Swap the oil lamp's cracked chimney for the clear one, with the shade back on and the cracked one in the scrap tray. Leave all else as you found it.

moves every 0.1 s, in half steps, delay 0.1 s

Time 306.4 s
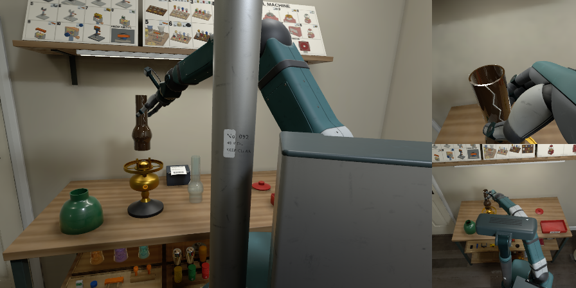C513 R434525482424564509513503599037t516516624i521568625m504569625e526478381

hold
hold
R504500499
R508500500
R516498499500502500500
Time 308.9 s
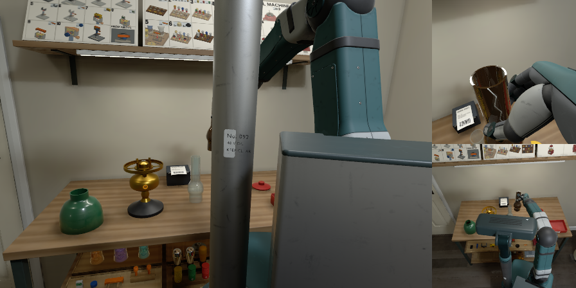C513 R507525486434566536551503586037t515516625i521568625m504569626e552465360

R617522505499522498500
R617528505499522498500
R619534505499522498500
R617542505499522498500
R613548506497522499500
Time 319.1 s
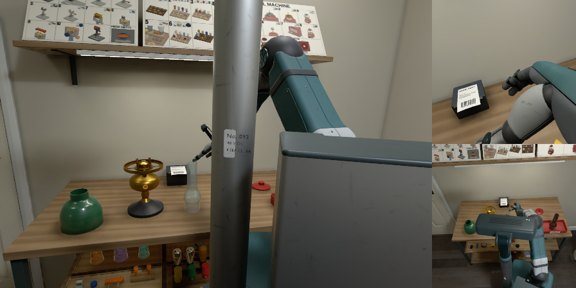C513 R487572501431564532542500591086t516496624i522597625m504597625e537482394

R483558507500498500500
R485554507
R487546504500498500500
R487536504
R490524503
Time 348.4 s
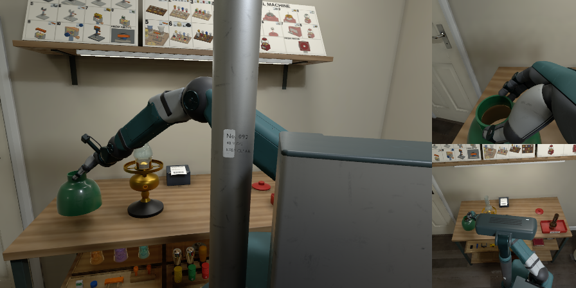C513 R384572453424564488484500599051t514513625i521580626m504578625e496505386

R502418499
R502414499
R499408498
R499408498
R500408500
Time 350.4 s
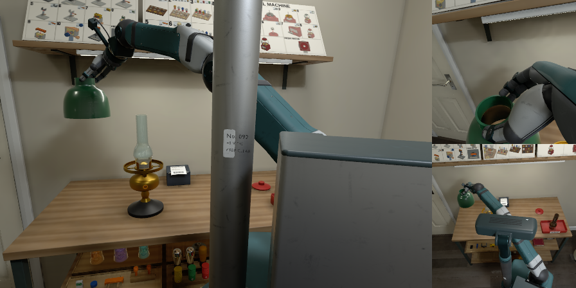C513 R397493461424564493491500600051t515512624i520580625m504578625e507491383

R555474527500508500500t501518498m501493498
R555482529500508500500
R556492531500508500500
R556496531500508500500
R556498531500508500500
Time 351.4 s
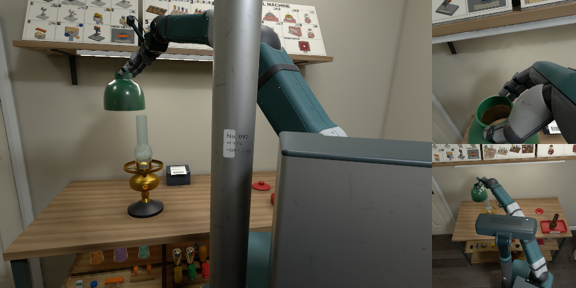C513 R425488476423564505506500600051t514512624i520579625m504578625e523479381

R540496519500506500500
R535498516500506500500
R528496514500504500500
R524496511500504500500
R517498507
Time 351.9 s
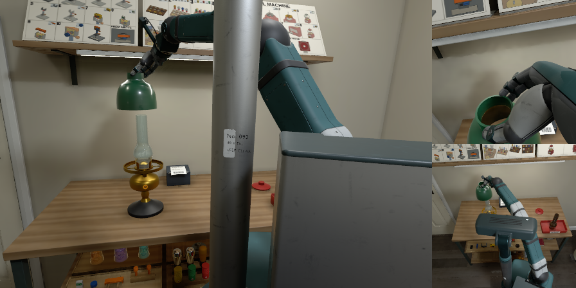C513 R432488481424564508511500599051t514512624i520579625m504578625e526478381

R509500503
hold
R503498501500500500500
hold
hold
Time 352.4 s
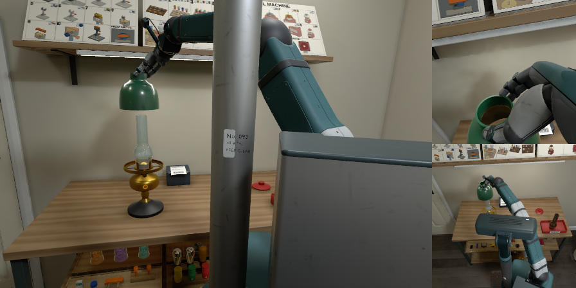C513 R434488482424564509512500599051t514512624i520579625m504578625e527477380

R500502500
R500506500
R502514499
R504520499
R504526499498500501500
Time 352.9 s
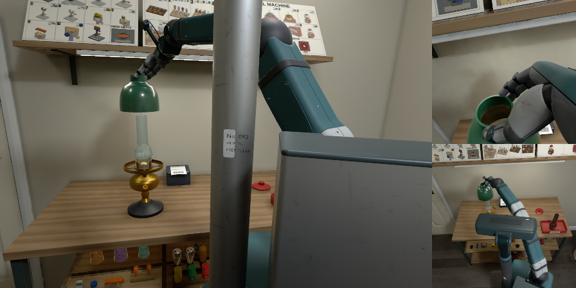C513 R434491482424564509512500599051t514512624i520579625m504578625e527477380

R502532499
R502538499
R504542499
R506546498498500501500
R503548497
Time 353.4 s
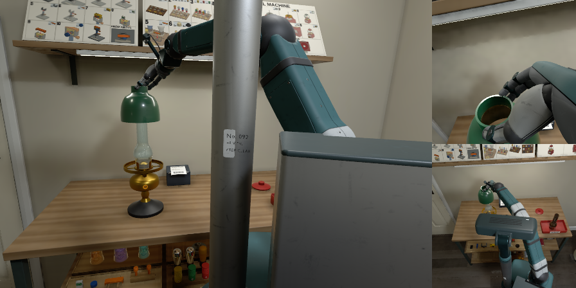C513 R434501482424564509512501599051t514512624i520579625m504578625e528476379

R501546497
R501544497500500500500
R502540499
R502536499
R502530499
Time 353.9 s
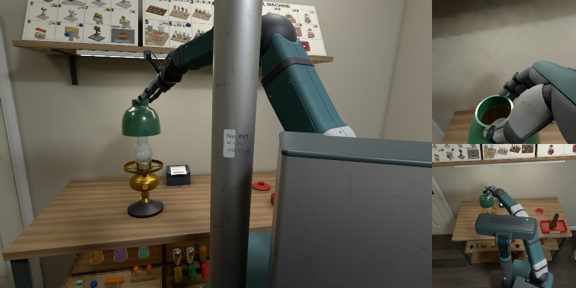C513 R434513481424564509512501599051t514512624i520579625m504578625e528476379

R502524499
R502516499
R502510499
hold
hold
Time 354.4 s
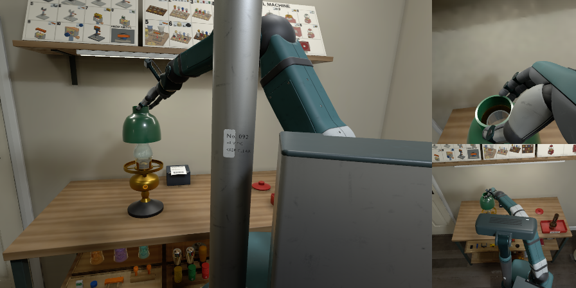C513 R434518481424564509513501599051t514512624i520579625m504578625e528476379

hold
hold
hold
hold
Rt503519498i500490499
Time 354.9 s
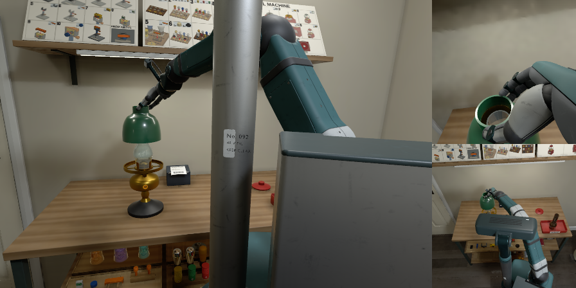C513 R434518482424564509513501599051t514512624i520579625m504578625e528476379

hold
hold
hold
R502500499
R502506499
R502510499
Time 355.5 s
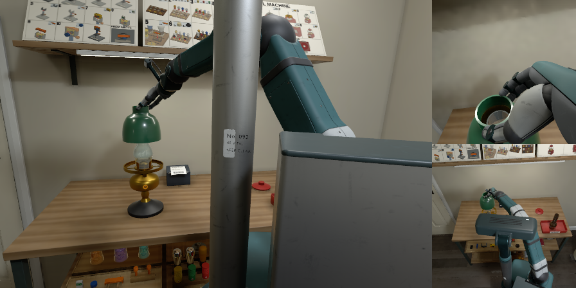C513 R434518482424564509513501599051t515513625i521580625m504578625e528476379

R500514500
R502516499
R503520501
R503520501
R502524499
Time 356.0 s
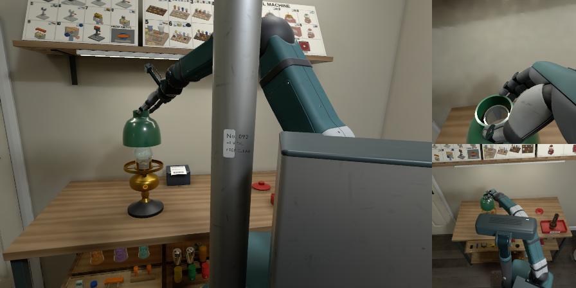C513 R435522482424564509513501599051t515513625i521580625m504578625e527477380

R500526500
R500528500
R500528500
R500528500
R500528500
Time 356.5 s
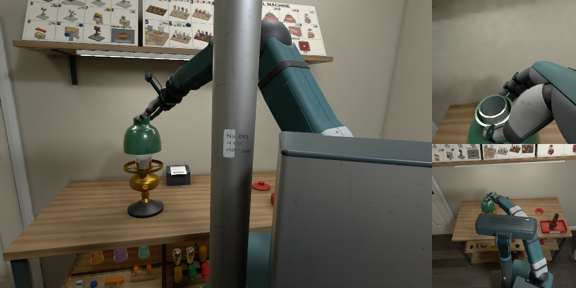C513 R434529482424564509513501599051t515513625i521580625m504578625e526478381

R500526500
R501524497
R501520497
R501518497
R500514500
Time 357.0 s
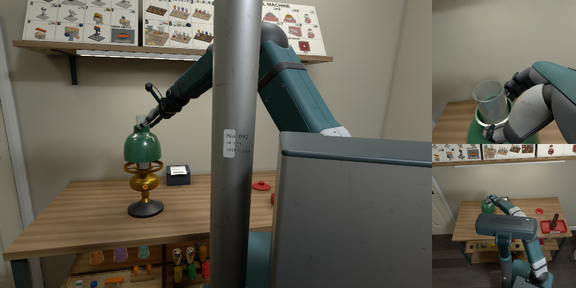C513 R434537482424564509513501599051t515513625i521580625m504578625e525479382

R501512497
R501508497
R501504497
hold
R502498499
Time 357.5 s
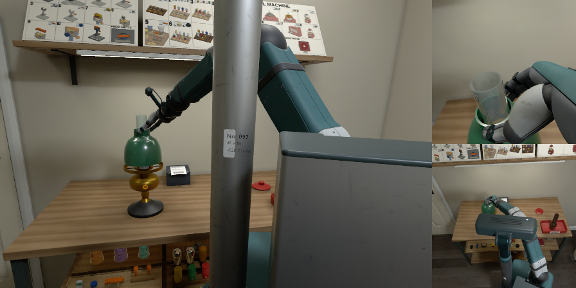C513 R434540482424564509513501599051t515513625i521580625m504578625e525479383

hold
hold
R502500499
R502502499
R504504499t501518498
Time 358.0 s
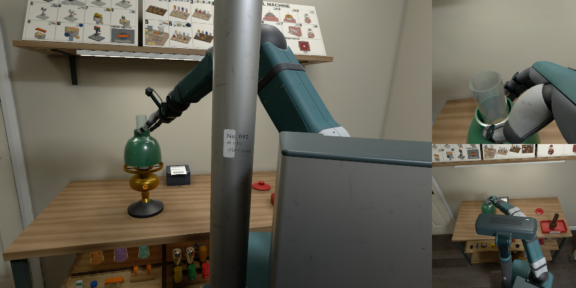C513 R434540482424564509513501599051t515513625i521580625m504578625e525479383

R506502498
R506502498
R504502499
R502504499
R502506499500500500500
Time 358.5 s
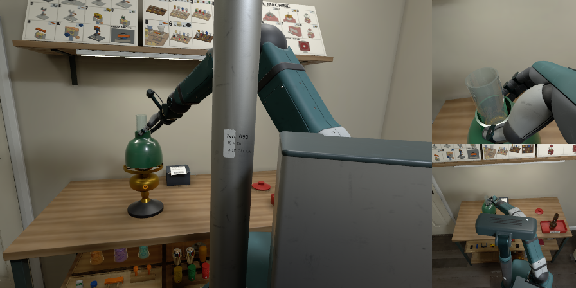C513 R435541482424564509513501599051t514513625i521580625m504578625e525479383

R502506499
R502504499
R502504499
R500504500
R500504500
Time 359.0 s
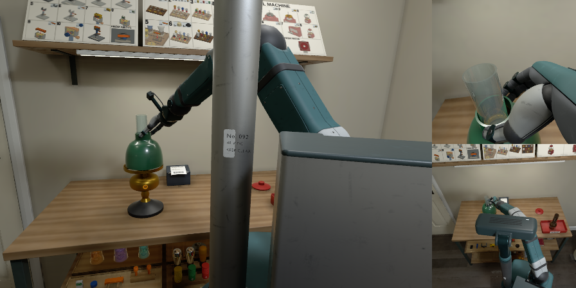C513 R435543482424565509513501599051t514513625i521580625m504578625e525480383

R500502500
R502504499
R500506500
R500498500
R503498501
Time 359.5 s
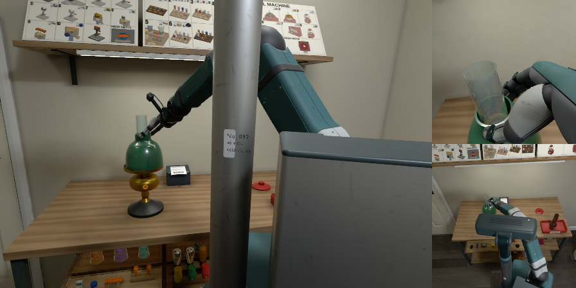C513 R435544482424564509513501599051t515512625i521579625m505578625e524480384

hold
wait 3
R502498499t503519498i500490499
R502496499
R500494500
R498492501
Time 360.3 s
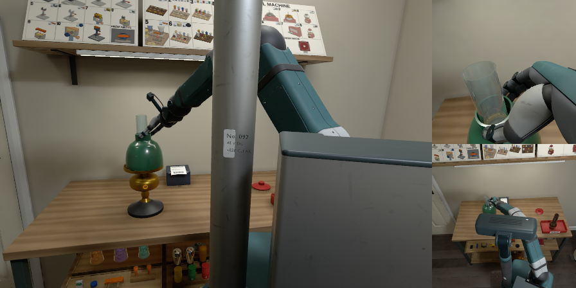C513 R435544482424565509513501599051t515513625i521579626m504578625e525480384

R497492499
hold
R497496499
hold
hold
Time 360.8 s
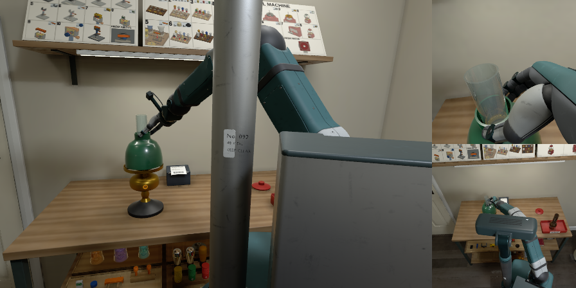C513 R435543482424564509513501599051t515513625i521580626m504578625e525480384

hold
hold
R499498498
hold
R499498498
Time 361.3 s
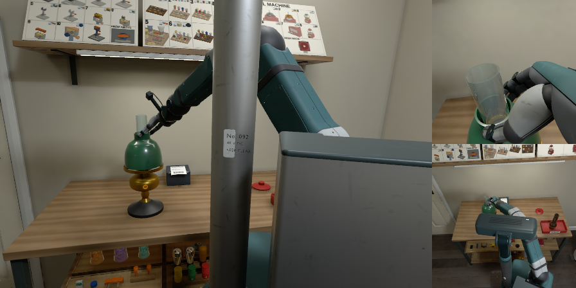C513 R434543482424564509513501599051t515513625i521580626m504578625e524480384

R499498498
R499500498
hold
R499502498
R500502500
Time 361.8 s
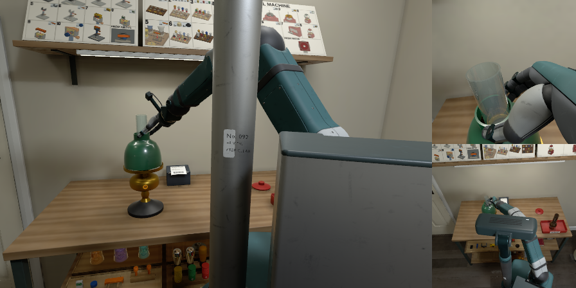C513 R434543482424564509512501599051t515513625i521580626m504578625e524480384

R500504500
R500504500
R502504499
R502502499
R502502499
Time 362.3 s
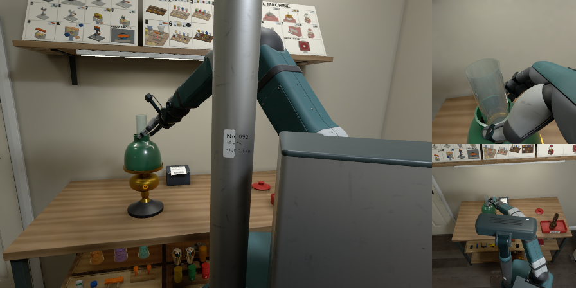C513 R434545482424564509512501599051t515513625i521580626m504578625e524481384

R501502497
R501504497
hold
R500502500
R500504500
R500506500
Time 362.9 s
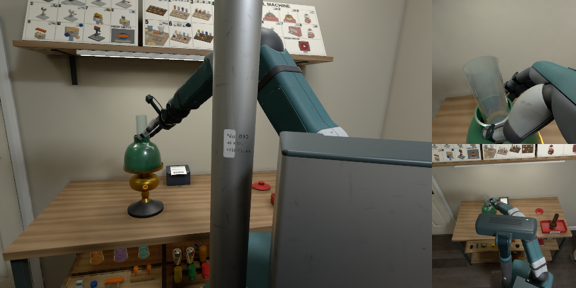C513 R434546482424564509512501599051t515513625i521580626m504578625e524481384

R500498500500500500500
hold
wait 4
R498500501t501511499i500493500m500496500
Rt500502500i500499500m500499500
Rt500498500i500502500m500502500
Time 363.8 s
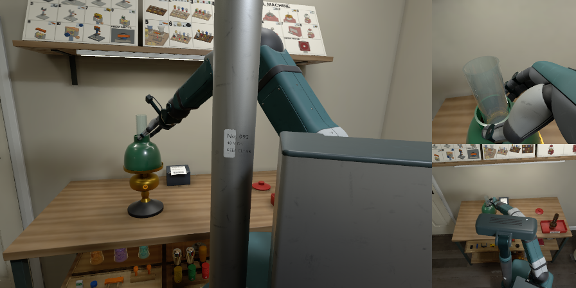C513 R434546482424564509512501599051t516513625i521580626m504578625e524481384

Rt500496500i500504500m500504500
Rt500493500i500508500m500509500
Rt500480499i500519499m500521500
Rt500480499i500520499m500523500
Rm500516500
Rt500495499
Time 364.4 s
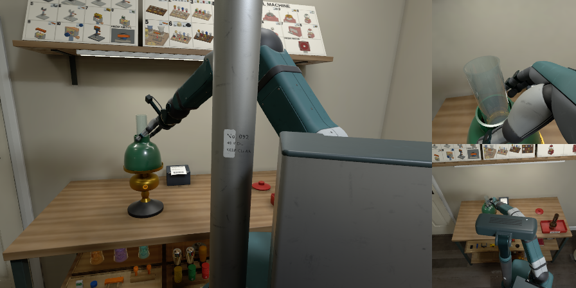C513 R434546482424564509512501599089t515494625i521599626m504598626e524481384

hold
hold
hold
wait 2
R504496499
R508494498
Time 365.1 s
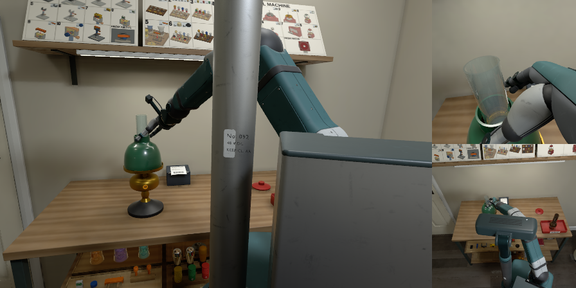C513 R434546482424564509512501599096t515489624i522604625m504604626e524481384

R513490496500502500500
R518486497
R522478497500502500500
R526476496500504500500
R530472497
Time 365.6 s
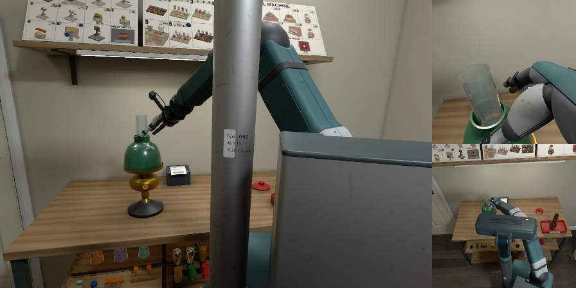C513 R438542481424564510514501599096t515489624i521604625m504604626e526479382

R534468496500504500500
R538466494500504500500
R542464495500506500500
R546462492
R548462485500504500500
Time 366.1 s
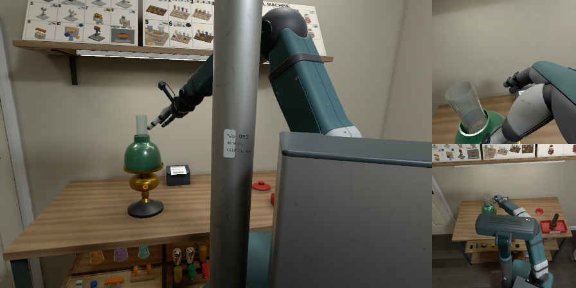C513 R448533480424564513518501598096t515489624i521604625m504604626e532474377

R547462477500504500500
R547464470498504501500
R548466466497504499500
R544468461
R542470460500502500500
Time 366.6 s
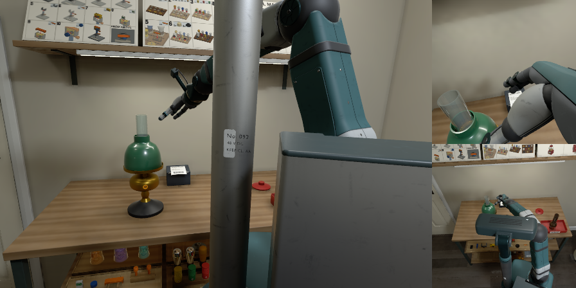C513 R460524473425564516522501598096t515489624i521604625m504604626e541468367

R539474458
R535480459
R532484463499500498500
R527490466
R521496473500500500500
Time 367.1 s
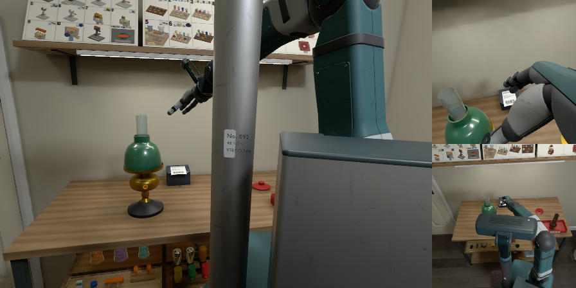C513 R470519463425564517523501597096t515489624i521604625m504604626e549464354

R513498481
R509500489
R505500494
R501500497
hold
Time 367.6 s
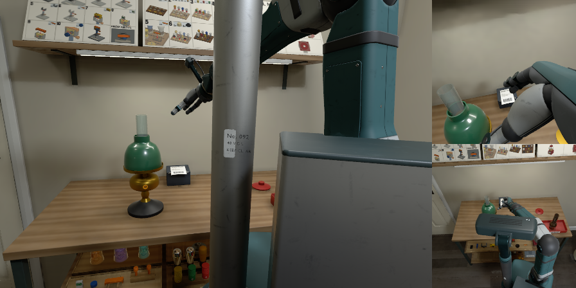C513 R473518459425564518523501597096t515489624i521604625m504604626e553463349

hold
hold
hold
hold
R500502500
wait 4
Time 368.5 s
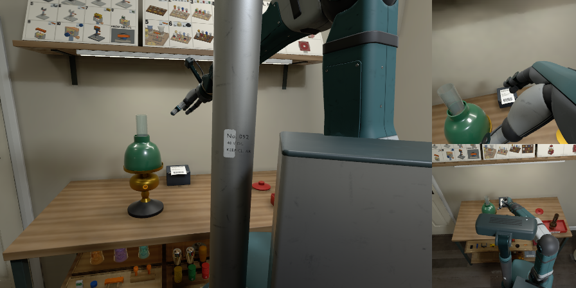C513 R473519459425564517523501597096t515489624i521604625m504604626e553463349

hold
hold
hold
hold
hold
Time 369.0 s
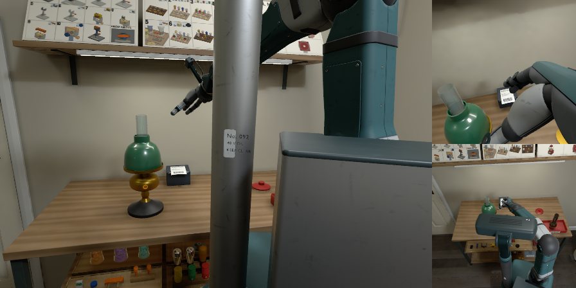C513 R473519459425564517523501597096t515489624i521604625m504604626e553463349

done
